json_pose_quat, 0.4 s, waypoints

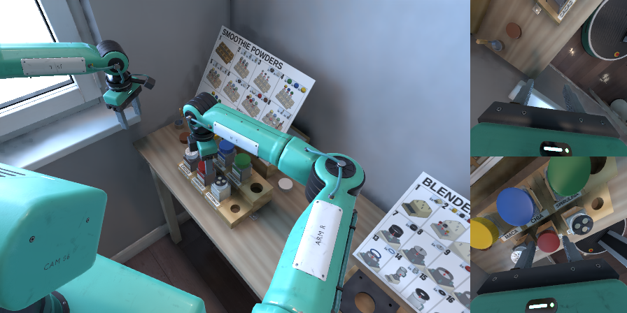R 591 66 918, -1 0 -100, -76 -65 1, 57. L 615 330 991, 0 0 -100, -100 -1 0, 62. Base. Camera 64 -219 1624, 62 22 -75, 36 -93 2
{"right": {"position": [0.591, 0.066, 0.918], "rotation": [0.004, 0.909, -0.416, -0.002], "gripper": 0.057}, "left": {"position": [0.615, 0.330, 0.991], "rotation": [0.001, 0.712, -0.702, 0.002], "gripper": 0.062}, "base": [0.000, 0.000, 0.000]}

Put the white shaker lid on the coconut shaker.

{"right": {"position": [0.595, 0.057, 0.978], "rotation": [0.002, 0.909, -0.417, -0.001], "gripper": 0.061}, "left": {"position": [0.615, 0.329, 0.991], "rotation": [0.000, 0.710, -0.705, 0.002]}, "base": [0.000, 0.000, 0.001]}
